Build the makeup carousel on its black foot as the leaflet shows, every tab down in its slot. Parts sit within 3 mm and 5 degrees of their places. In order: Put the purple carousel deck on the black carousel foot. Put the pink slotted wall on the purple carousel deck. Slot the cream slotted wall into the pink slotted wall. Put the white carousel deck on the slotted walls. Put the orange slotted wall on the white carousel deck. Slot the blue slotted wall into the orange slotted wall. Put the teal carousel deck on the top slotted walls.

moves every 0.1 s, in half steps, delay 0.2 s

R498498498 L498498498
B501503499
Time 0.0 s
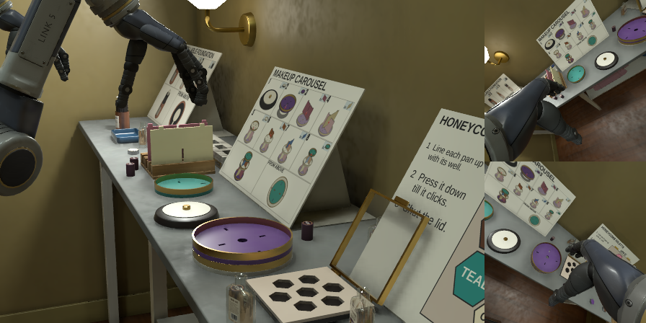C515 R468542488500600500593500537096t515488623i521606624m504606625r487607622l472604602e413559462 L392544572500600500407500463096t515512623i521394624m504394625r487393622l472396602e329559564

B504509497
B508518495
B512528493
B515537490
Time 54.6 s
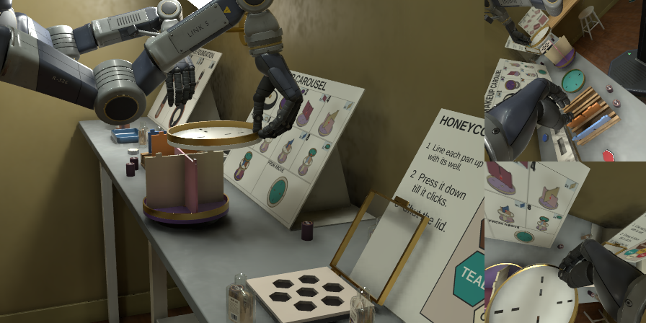C515 R507562525457590503590543493000t515538624i520554626m504553624r488548622l472551609e443546527 L454568644500600500476500597016t515469624i521438625m504438625r487437622l473435609e379536661

R449522554500512504500e452512542
R461524539500508504500e452500546
R474524522r500499499e461498535
R487522509e476496522
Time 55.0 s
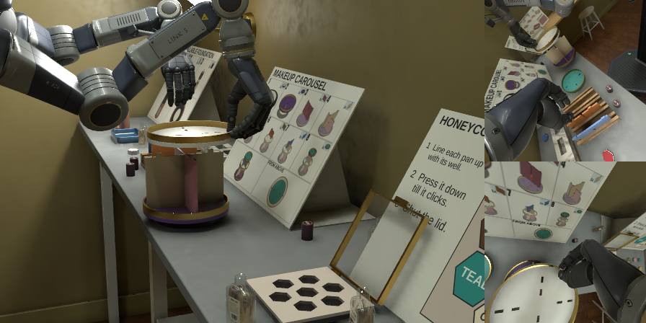C515 R495566539456589507588545484000t515538624i520554626m504553624r488548622l472551609e432550536 L454568644500600500476500597016t515469624i521438625m504438625r487437622l473435609e379535661

R496514502
hold
hold
hold
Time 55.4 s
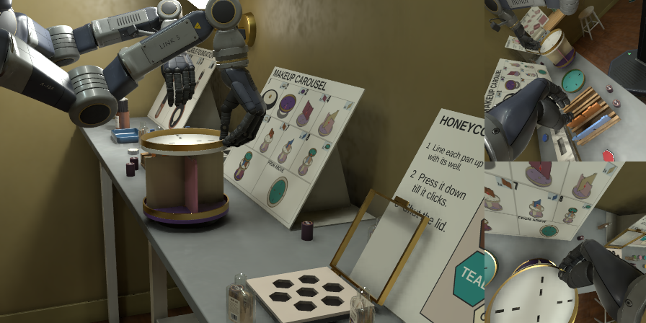C515 R493570542455589507587546483000t515538624i520553626m504553624r488548621l472551609e426550542 L454568644500600500476500597016t515469624i521438625m504438625r487437622l473435609e379536661

R496500498502498500500
R496502498504496500500
R498504498504496502500
R498506496504498502500
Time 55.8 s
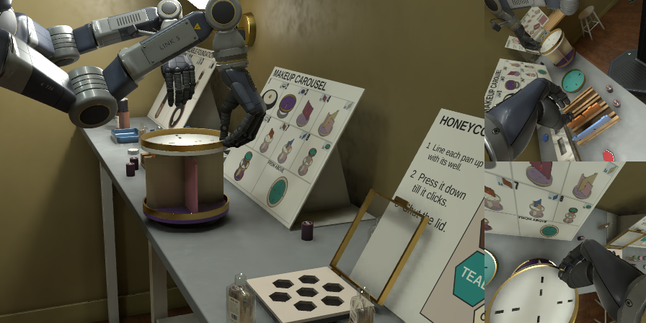C515 R493570542455589507587546484000t515538624i520553626m504553624r488548621l472551609e426550541 L454568644500600500476500597016t515469624i521438625m504438625r487437622l473435609e379536661

R496508496
R496510498
R498512498
R498510498r500501500
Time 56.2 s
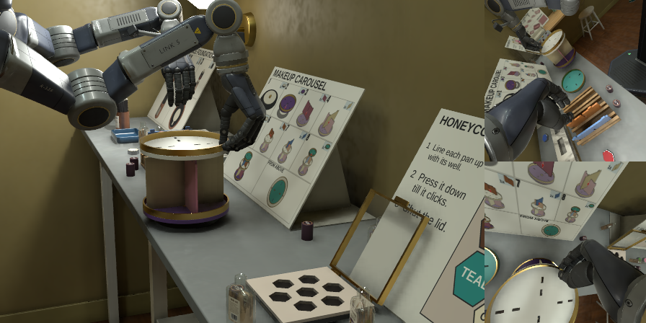C515 R493572542454588508587547487000t515538624i520553626m504553624r488548621l472551609e426551541 L454568644500600500476500597016t515469624i521438625m504438625r487437622l473435609e379536661

R498506498
Rt501517494r500499500
hold
hold
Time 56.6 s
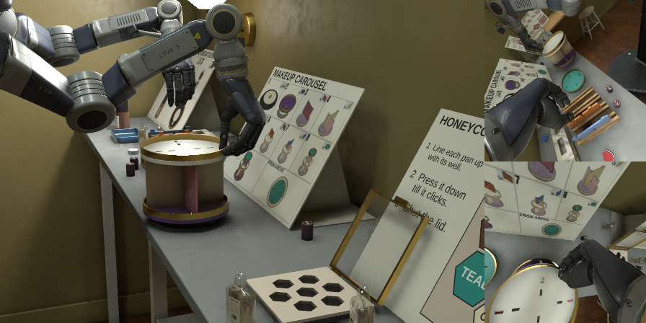C515 R493574542454588508587547487000t515538624i520553626m504553624r488549621l472551609e425552541 L454568644500600500476500597016t515469624i521438625m504438625r487437622l473435609e379536661

Rt500509497i500495498m500498499r500500499
Rt500500499i500499500m500499500r500501500
Rt500499500i500501500m500502500r500502500l500502500
Rt500498500i500503500m500503500r500504500l500503500
Rt500497500i500504500m500505500r500505500l500505500
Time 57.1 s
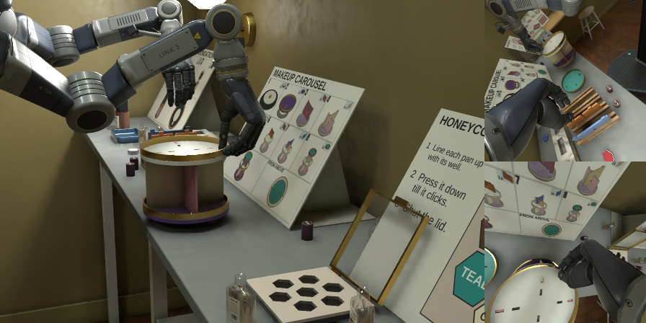C515 R493574542454588508587547487002t515537624i520554626m503553624r488548621l472551609e425552541 L454568644500600500476500597016t515469624i521438625m504438625r487437622l473435609e379536661

Rt500492499i500512500m500508500r500513501l499511500
R498500498t500484500i500516500m500516501r500521501l501519500
Ri500515499l500519500
Rm500511501r500512500
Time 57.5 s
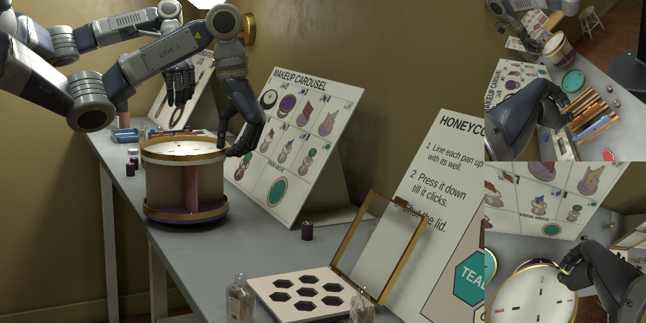C515 R492574542454588508587547487015t515531624i520562626m504560624r487558621l472559609e425552541 L454568644500600500476500597016t515469624i521438625m504438625r487437622l473435609e379536661

Rr500506500l500507500
Ri501501500
Rm501501500
hold
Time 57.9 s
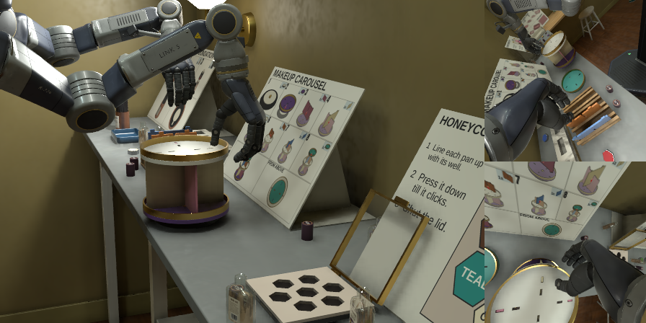C515 R492574542454588508587547487040t515519624i521574625m503573626r487575622l472576610e425552541 L454568644500600500476500597016t515469624i521438625m504438625r487437622l473435609e379536661

hold
R498488498
R498470498e503480508
R499464486500498498500e505470512
R503472468e507470511
R513480445500496496500e514470505
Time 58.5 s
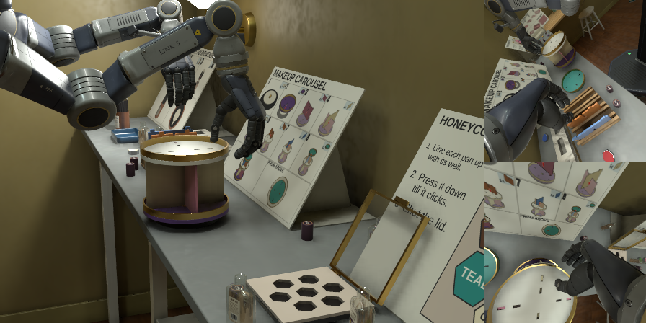C515 R493571542454588508587547487040t515519624i521574625m504574626r487575622l472577610e426550542 L454568644500600500476500597016t515469624i521438625m504438625r487437622l473435609e379536661

R521486417501490494500e522468500
R525490400501486492500e531478485
R523492394501484492500e539494469
R521492391501484490500e541500461
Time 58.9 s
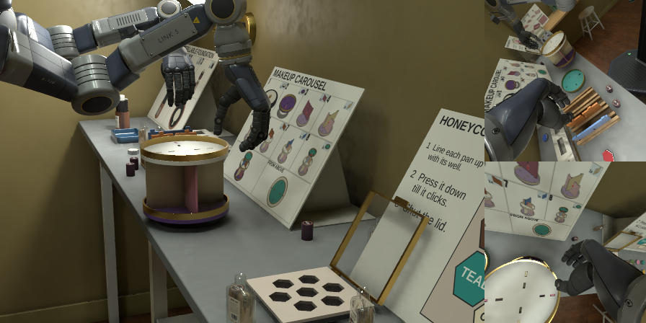C515 R495567531456590507589545490040t515519624i521574625m504574626r487575622l472577610e428544543 L454568644500600500476500597016t515469624i521438625m504438625r487437622l473435609e379536661

R519494395501484488500
R519494395501482488500
R521494395499482490500
R521492393501482488500
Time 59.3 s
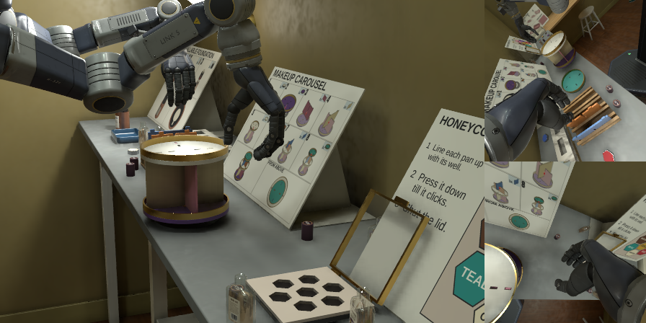C515 R501565508462592503593538502040t515519624i521574625m504574626r487575622l472577610e437543535 L454568644500600500476500597016t515469624i521438625m504438625r487437622l473435609e379536661

R519492393501480488500e543486441
R517494393501482488500e541482437 L500508496
R519494395501482488500e538484433 L503526494
R519494393501482490500e537482423 L503544492500502498500
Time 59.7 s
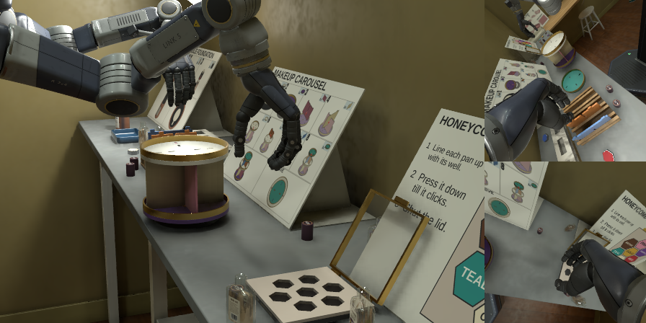C515 R506564485470595498594530515040t515519624i521574625m504574626r487575622l472577610e447542523 L454568644500600500476500597016t515469624i521438625m504438625r487437622l473435609e379536661

R517496393501484490500e533480421 L503552494
R517494395501486490500 L502548496
R518494401501486490500 L500538498
R517494417501488492500 L498522498
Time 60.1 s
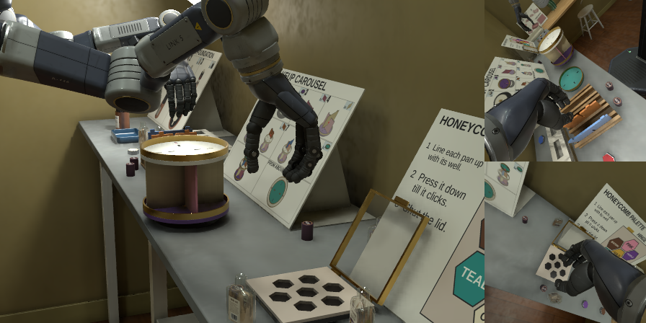C515 R511563462478597495593523528040t515519624i521574625m504574626r487575622l472577610e455537507 L455576643500600500476500597016t515469624i521438625m504438625r487437622l473435609e378540660

R511496439499492494500
R507496464 L498500500
R501498486
hold
